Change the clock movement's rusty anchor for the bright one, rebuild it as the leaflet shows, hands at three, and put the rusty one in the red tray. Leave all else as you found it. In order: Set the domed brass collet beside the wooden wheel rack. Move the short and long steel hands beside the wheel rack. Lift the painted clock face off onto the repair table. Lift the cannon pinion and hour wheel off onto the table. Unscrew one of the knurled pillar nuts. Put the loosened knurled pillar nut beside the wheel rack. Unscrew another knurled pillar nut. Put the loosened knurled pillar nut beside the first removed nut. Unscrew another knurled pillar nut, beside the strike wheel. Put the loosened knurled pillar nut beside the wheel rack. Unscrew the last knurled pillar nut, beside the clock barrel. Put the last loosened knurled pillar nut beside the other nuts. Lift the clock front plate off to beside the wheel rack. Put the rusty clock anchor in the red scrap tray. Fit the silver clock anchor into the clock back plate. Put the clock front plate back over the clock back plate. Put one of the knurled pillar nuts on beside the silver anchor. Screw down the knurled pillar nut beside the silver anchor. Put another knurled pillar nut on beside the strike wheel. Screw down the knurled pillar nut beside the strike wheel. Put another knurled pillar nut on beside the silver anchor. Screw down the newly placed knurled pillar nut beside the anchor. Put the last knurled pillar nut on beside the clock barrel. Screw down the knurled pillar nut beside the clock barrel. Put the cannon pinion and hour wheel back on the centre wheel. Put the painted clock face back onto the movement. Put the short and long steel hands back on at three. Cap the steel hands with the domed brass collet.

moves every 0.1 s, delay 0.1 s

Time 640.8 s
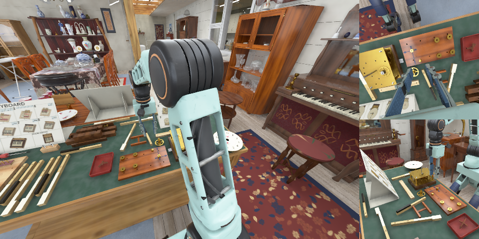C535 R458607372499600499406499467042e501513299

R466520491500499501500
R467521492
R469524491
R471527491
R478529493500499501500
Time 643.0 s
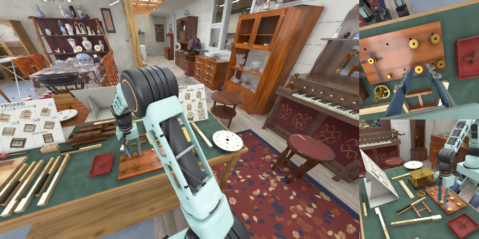C535 R435639365498600499406498465042e484524309

hold
R500502500
hold
hold
R500500500501500500472
hold
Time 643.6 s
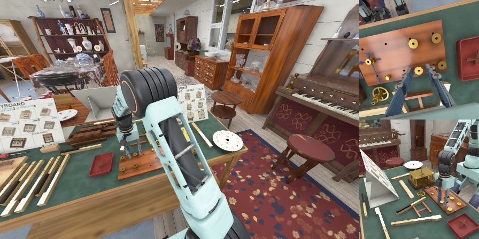C535 R435641365498600499406498465042e484525310

R500499500500500500500
R500500500
hold
hold
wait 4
R500494500
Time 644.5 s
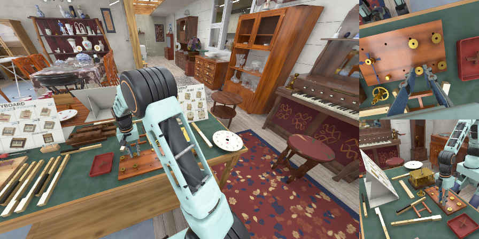C535 R435641365498600499406498465025e484525310

R500488501
R500481501
R501476500
R503469502
R508466506
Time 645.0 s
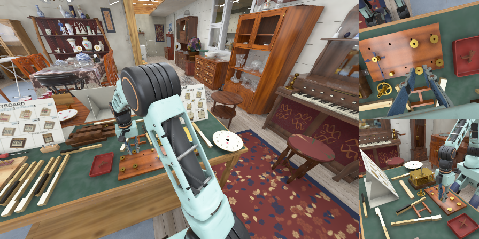C535 R435633365498600499406498465025e486523307

R518468511
R525472515
R530478518
R532482520
R532484520
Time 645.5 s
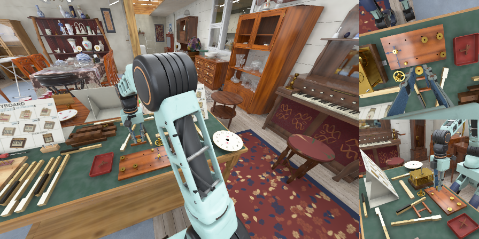C535 R444618371498600499406498465025e494518305

R532484521
R533485521
R533486522
R534489522
R534493522
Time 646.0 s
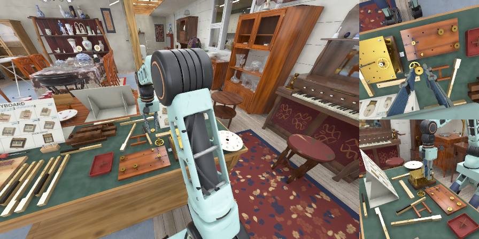C535 R462609382498600499406498465025e500517307

R535497522
R536500521
R533505518
R527511514
R516516509
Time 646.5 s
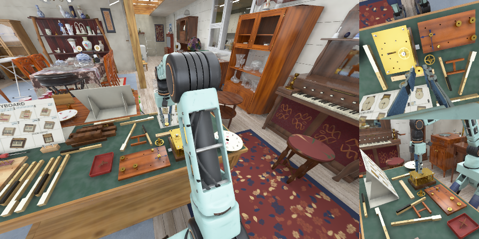C535 R481607394498600499406498465025e505519312

R507518504
R502515501
R501510500
R500505500
hold
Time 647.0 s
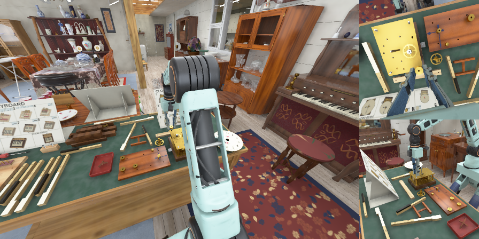C535 R487615397498600499406498465025e506521315

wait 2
R500500500
R500501501
R501502501
R501502500
R501502500
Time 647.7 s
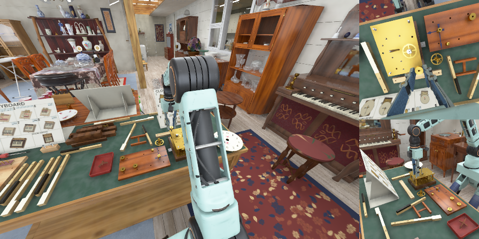C535 R488616397498600499406498465025e506521316

R500502500
R500502500
R500502500
R500502501
R500502501
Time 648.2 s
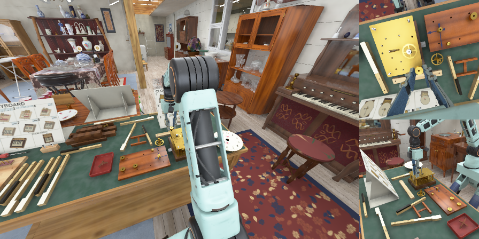C535 R488617398498600499406498465025e506521316

R500502500
R500502500
R500503500
hold
R500502500
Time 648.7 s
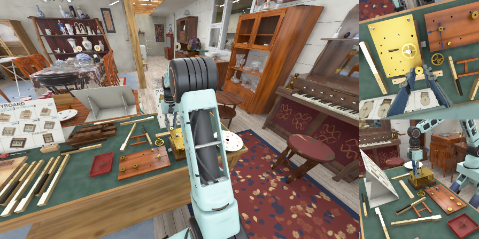C535 R488618398498600499406498465025e506521317

R500500500
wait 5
R500500499
hold
hold
hold
hold
R500500499
hold
hold
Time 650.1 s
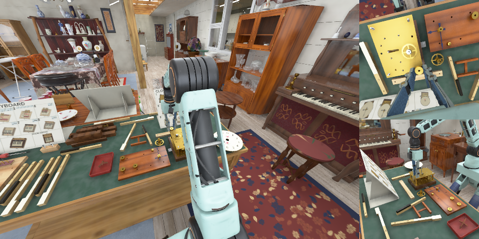C535 R488619398498600499406498465025e506521316

R500501500
hold
R500502500
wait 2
R500501500
hold
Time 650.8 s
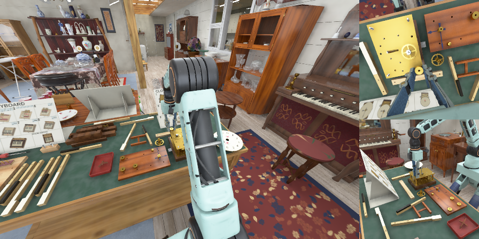C535 R488619397498600499406498465025e506521316

R500501500
R500501500
R500501500
R500501500
hold
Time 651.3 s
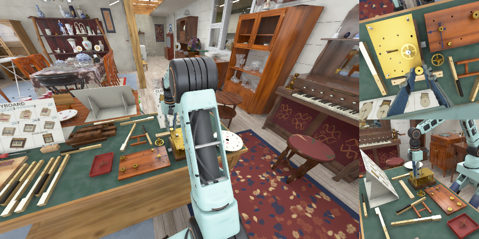C535 R487620397498600499406498465025e506522317

hold
R500501500
hold
R500502500
hold
R500500500
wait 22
R500500500500501500500
R500500500500507500500
R500500500500513500500
R500500500500515500500
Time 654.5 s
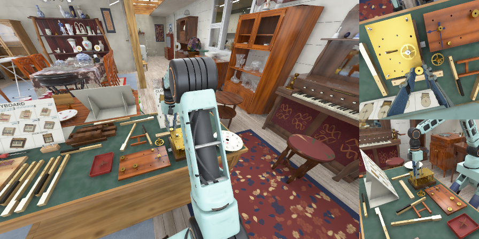C535 R487620397498600499405498469025e506522316

R500500500500515500500
R500500500500515500500
R500500500500515500500
R500500500500515500500
R500500500500515500500
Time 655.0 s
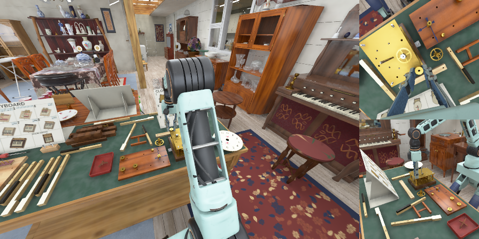C535 R488620397498600500400498498025e504522316

R500500500500515500500
R500500500500514500500
R500500500500515500500
R500500500500515500500
R500500500500515500500
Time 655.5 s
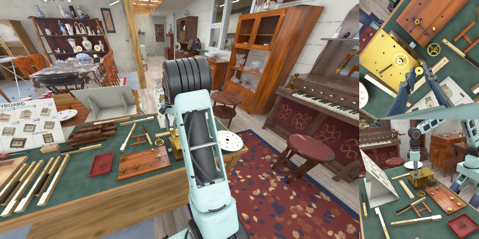C535 R488620397498600500403498523025e503522316

R500500500500515500500
R500500500500515500500
R500500500500515500500
R500500500500515500500
R500500500500513500500
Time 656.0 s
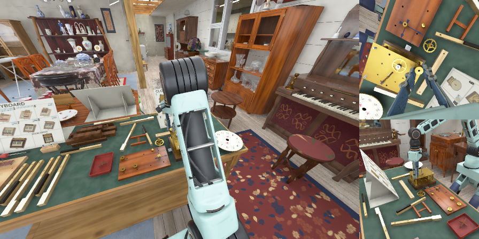C535 R488620397498600501414498550025e501522315

R500500500500508500500
hold
hold
R500500500500503500500
R500500500500516500500
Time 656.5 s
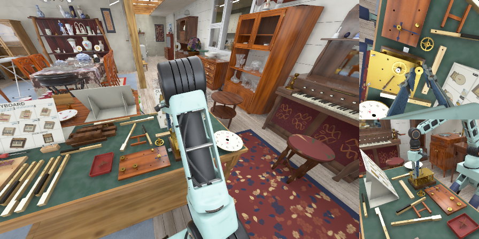C535 R488620397498600501423498564025e500522315

R500500500500529500500
R500500500500535500500
R500500500500535500500
R500500500500535500500
R500500500500535500500
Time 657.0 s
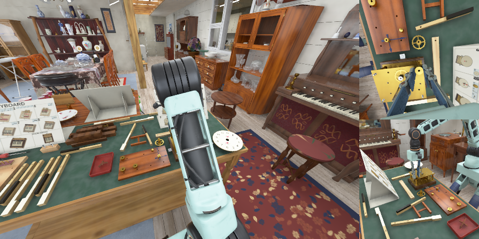C535 R487620396499600502463498593025e497522314

R500500500500535500500
R500500500499535500500
R500500500499536500500
R500500500500536500500
R500500500500535500500
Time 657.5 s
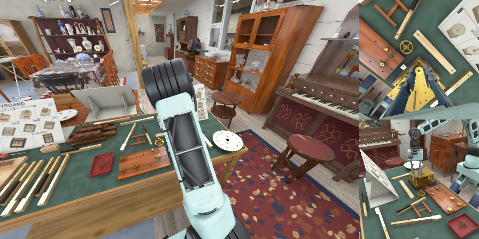C535 R487620396500600501530499595025e493523314

R500500500500535500500
R500500500500535500500
R500500500500535500500
R499500500500536500500
R499500500499535500500
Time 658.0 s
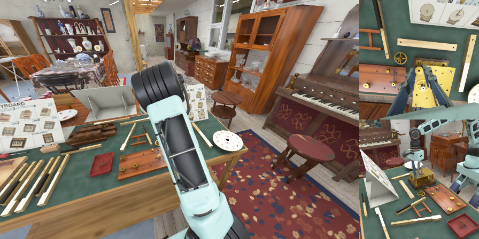C535 R486620396501600501583498555025e488525313

R500500500499535500500
R500500500500532500500
R500500500500518500500
R500500500500506500500
hold
